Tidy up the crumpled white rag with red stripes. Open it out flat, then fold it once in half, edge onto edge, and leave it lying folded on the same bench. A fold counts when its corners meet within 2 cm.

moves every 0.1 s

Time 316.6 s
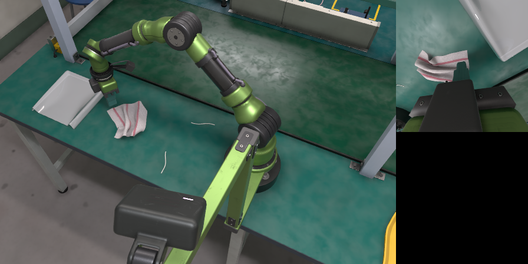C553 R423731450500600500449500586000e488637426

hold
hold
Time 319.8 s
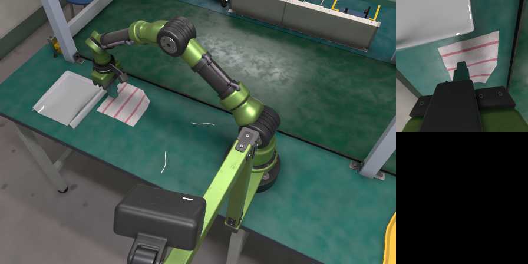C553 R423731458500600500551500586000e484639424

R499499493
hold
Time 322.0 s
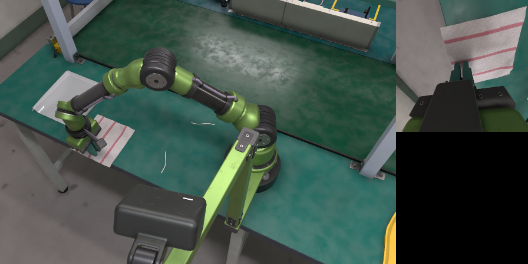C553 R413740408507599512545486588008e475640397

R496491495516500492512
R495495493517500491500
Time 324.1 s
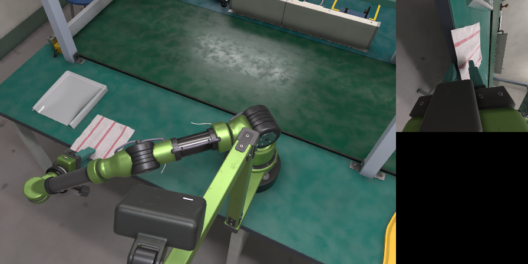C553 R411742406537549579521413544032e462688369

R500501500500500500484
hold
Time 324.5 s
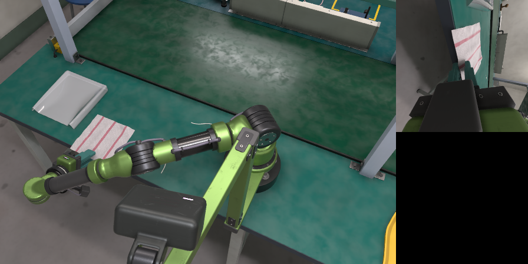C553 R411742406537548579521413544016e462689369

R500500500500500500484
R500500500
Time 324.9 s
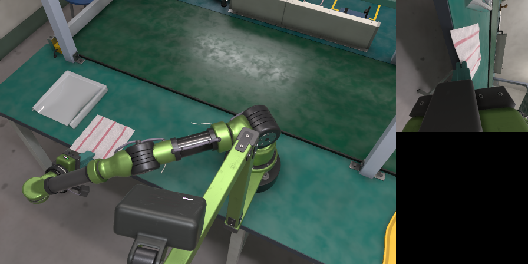C553 R410741406537548579521412543002e462688369

R501499500
R501498500
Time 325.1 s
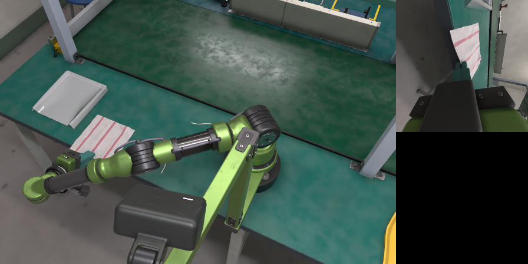C553 R411741406537548579521412544002e462688369

R500496501498500500500
R500495502493500503500
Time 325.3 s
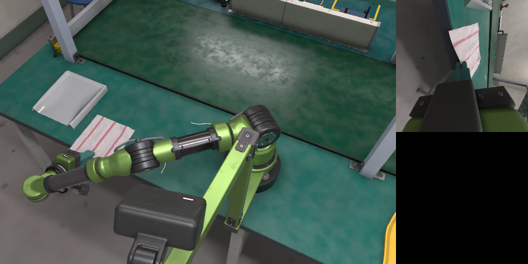C553 R411740406537550578521414546002e462686369

R500495502487500506500
R501497500490500505500
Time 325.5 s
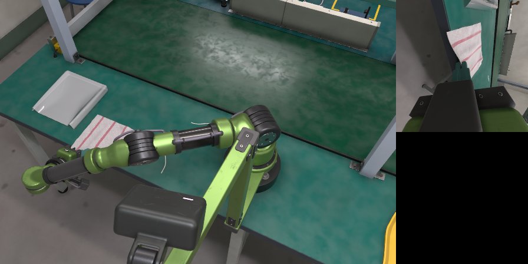C553 R411739407534559573525420554002e463678369

R501499499496500502500
hold
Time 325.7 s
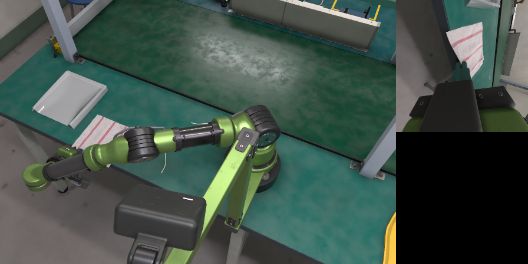C553 R411739407534560572526420555002e463675370

hold
hold
R500499502493500503500
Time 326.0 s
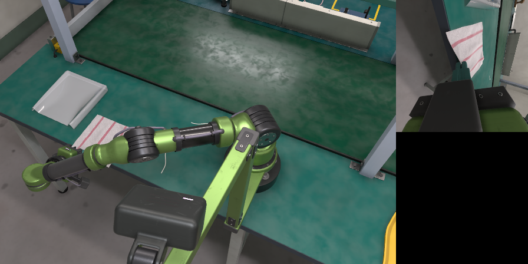C553 R411739407534561572526421556002e463675369

R501499503486500507500
R501498504483501508500
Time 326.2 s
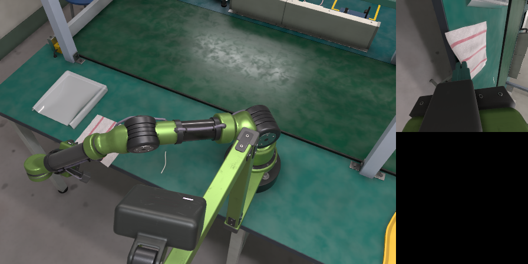C553 R411739407530571564530430564002e464667372

R501498502483500508500
R501498503483500508500e509465524
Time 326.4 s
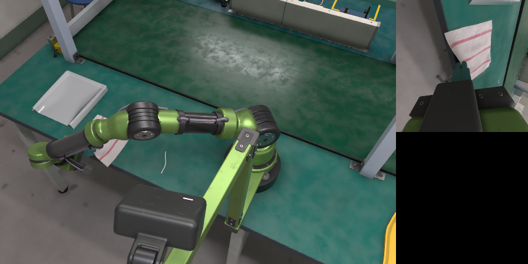C553 R411739408527578557533437571002e466660376

R501498502483500508500e510468526
R501497503483500508500
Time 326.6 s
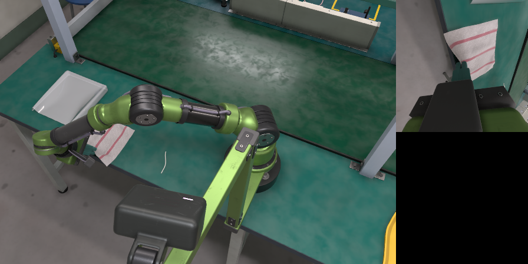C553 R412738408521588544537452579002e468653381

R502497503484500508500
R502497504484500508500
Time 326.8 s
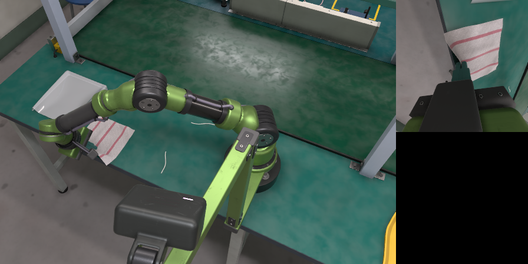C553 R412738409515593533540464584002e470647386

R503497505483500508500
R505497511483500507500
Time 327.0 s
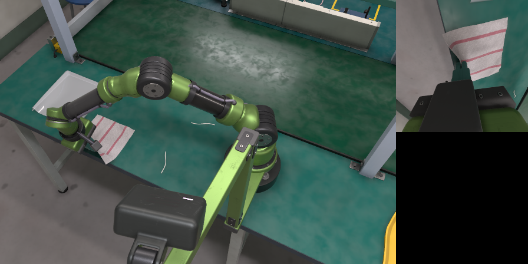C553 R413737411510597521541477588002e473642392

R508498518483500507500
R511500524483501508500
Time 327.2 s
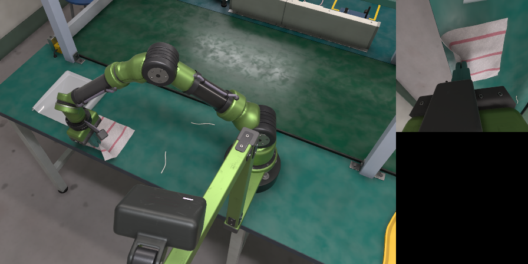C553 R415737415504600509542490590002e476639399

R513500528484501508500
R514500530484500508500
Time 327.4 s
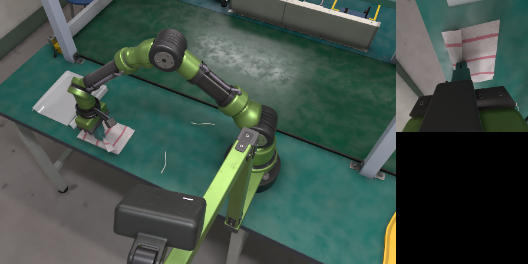C553 R418737421499600497543503590002e480636407

R514500530483500508500
R514500528483500508500
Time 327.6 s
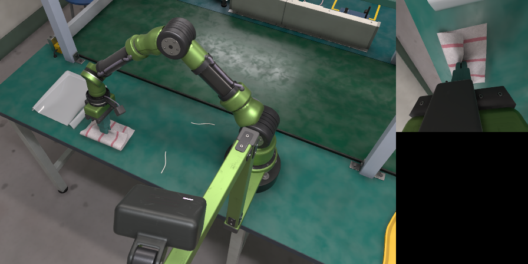C553 R421737427492599484542517589002e485635416

R513502526484500508500
R510506522484500507500
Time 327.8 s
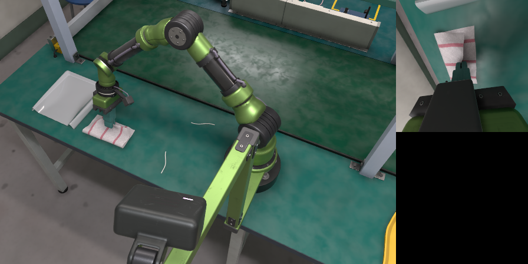C553 R423737433487595473541530586002e489636425

R508508516484500507500
R504506509490500505500
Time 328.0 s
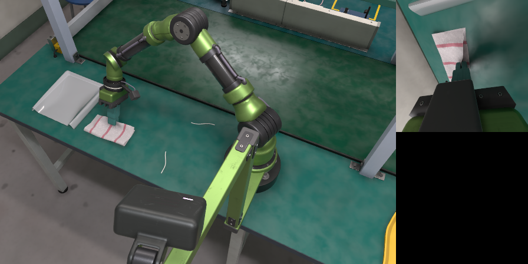C553 R425739436482591463539541582002e492639433

hold
hold
hold
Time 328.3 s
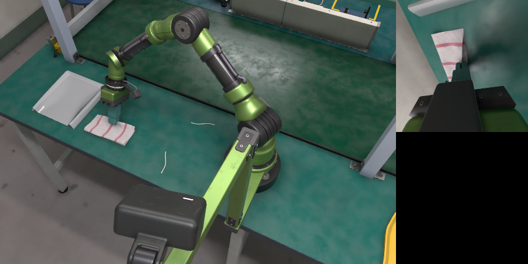C553 R425739436482591462539542582002e493640435

hold
R500500500500500500514
R500500500500500500512
hold
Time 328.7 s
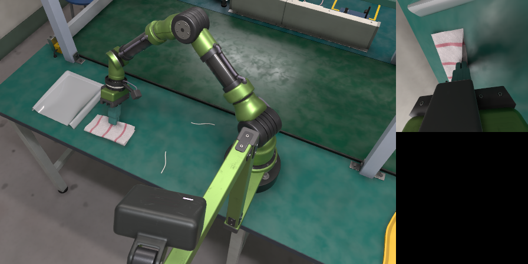C553 R425739436482591462539542582002e492640435

hold
hold
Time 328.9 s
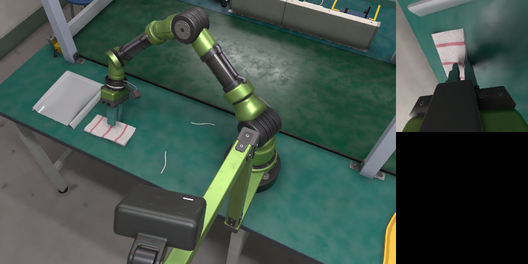C553 R425739436482591462539542582016e492640435

hold
R501499501500500500506
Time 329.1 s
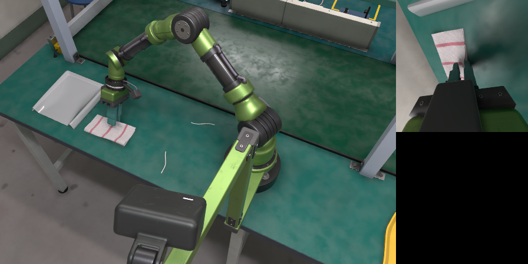C553 R425739436482591462539542582014e492640435

R502498502
R504492508501500499516
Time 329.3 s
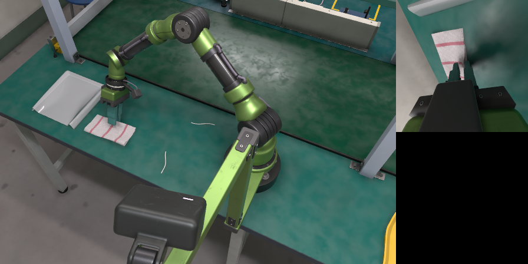C553 R425739436482591462539542582018e493639435

R507482515503500498500
R508473518507500497510
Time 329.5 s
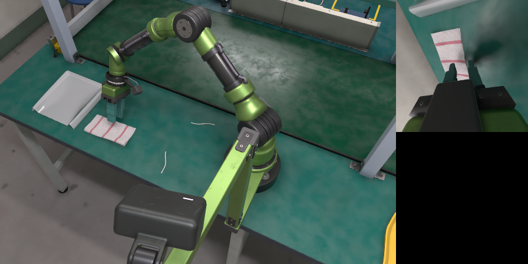C553 R426735439483592464540540583030e494638434

R507467514512500495500
R505465511515500493510
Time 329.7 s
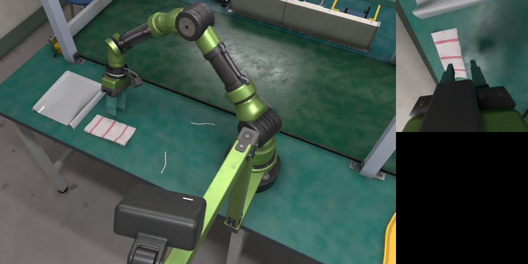C553 R428728443486595472541531586040e496633430

R504464510516500492500
R504465510516500492510
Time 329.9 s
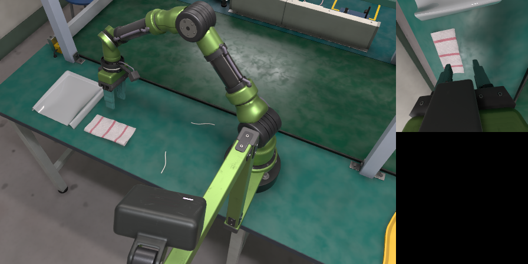C553 R429721445491598483542519589050e496629424

R505465509516500492500
R504473507512500494500
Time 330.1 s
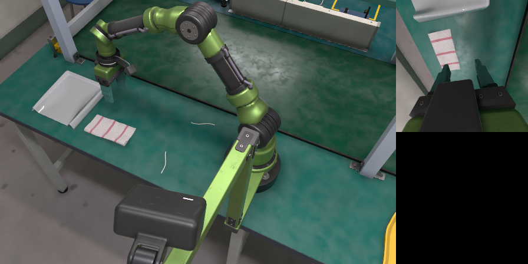C553 R430713447497600495543506590060e497626419

R501487503
R500497501501500499500
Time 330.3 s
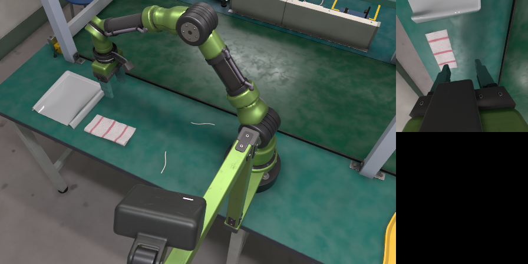C553 R430710448499600500543500590060e497625417

hold
hold
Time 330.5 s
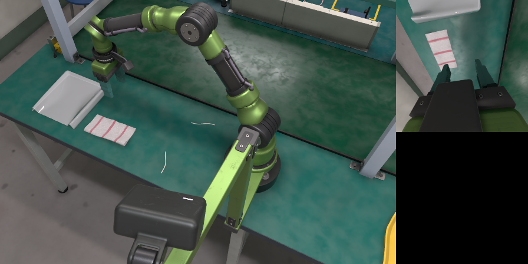C553 R430710448500600500543500590060e497625417

hold
hold
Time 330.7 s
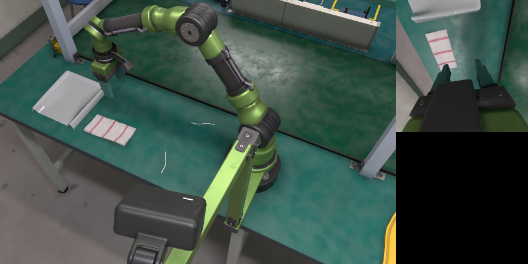C553 R430710448500600500543500590060e497625417

hold
hold
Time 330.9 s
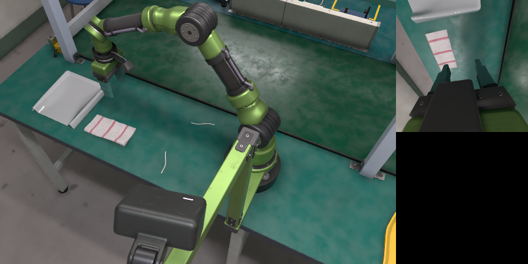C553 R430710448500600500543500590060e497626417

hold
hold
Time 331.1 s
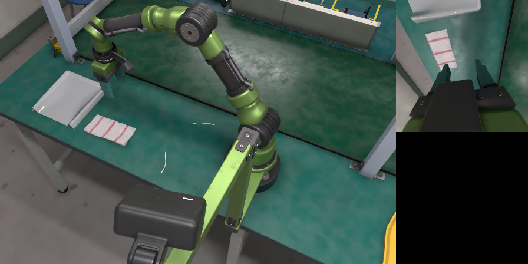C553 R430710448500600500543500590060e497626417

done
